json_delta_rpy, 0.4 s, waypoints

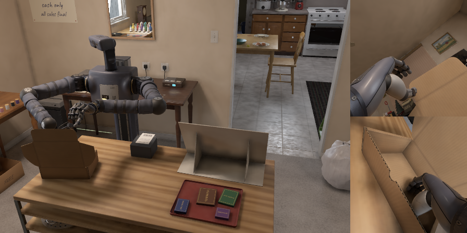R 612 -84 16, 3 2 -100, 76 65 4, 30, tips 13 30 121, 20 75 125, 4 75 125, -12 78 122, -28 80 109. L 655 55 300, 91 -5 -40, -40 3 -91, 40, tips 15 -19 124, 21 -74 126, 4 -74 125, -13 -75 121, -28 -76 110. Base. Camera 1845 808 945, -88 -20 -43, -21 98 -3

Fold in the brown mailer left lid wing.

{"right": {"position": {"x": -5.1, "y": -2.1, "z": -23.3}, "rotation": {"roll": -1.2, "pitch": 1.8, "yaw": 0.2}, "grip": 0.46, "thumb": {"thumb_x": 1.3, "thumb_y": -12.4, "thumb_z": 2.9}, "index": {"index_x": 1.1, "index_y": 1.5, "index_z": 0.5}, "middle": {"middle_x": 0.0, "middle_y": 2.1, "middle_z": 1.0}, "ring": {"ring_x": 0.0, "ring_y": -0.2, "ring_z": 0.0}, "little": {"little_x": 0.1, "little_y": -0.1, "little_z": 0.0}}, "left": {"position": {"x": 6.5, "y": -1.3, "z": 0.4}, "rotation": {"roll": -0.9, "pitch": -1.7, "yaw": 0.6}, "thumb": {"thumb_x": 0.4, "thumb_y": -0.3, "thumb_z": -0.2}, "index": {"index_x": 0.2, "index_y": -0.1, "index_z": 0.0}, "ring": {"ring_x": -0.2, "ring_y": -0.1, "ring_z": -0.1}}}
